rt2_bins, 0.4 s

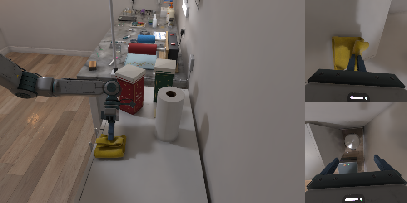R 724 -238 225, 0 0 -100, 0 -100 0, 110. L 501 344 52, 6 -71 -71, 6 -70 71, 7. Camera 671 -225 687, -1 80 -60, 100 5 5

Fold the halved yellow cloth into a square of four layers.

0 128 128 128 128 128 128 0 128 129 120 128 128 128 242
